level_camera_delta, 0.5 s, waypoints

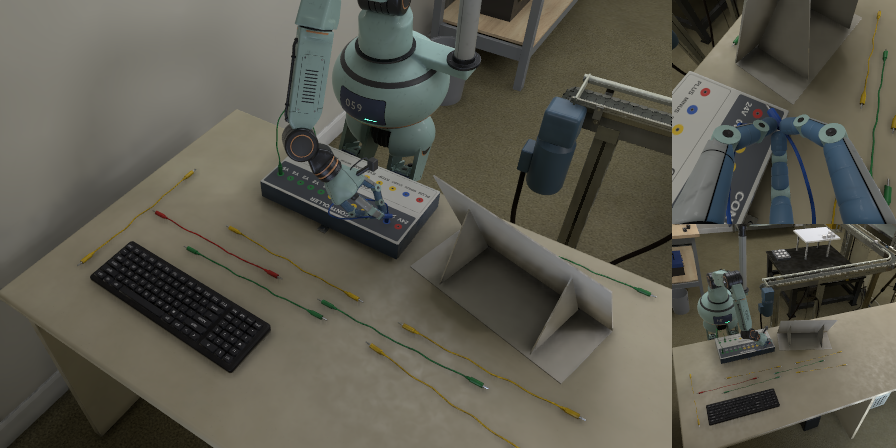R 88 1021 1025, 67 72 -17, -52 30 -80, 8, tips 0 -18 147, 11 -3 142, -6 -4 140. Base. Camera 1147, 0 71 70, 100 0 0

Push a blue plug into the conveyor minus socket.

R534476502461449512502t500502499i481497489m516498489 B500500500
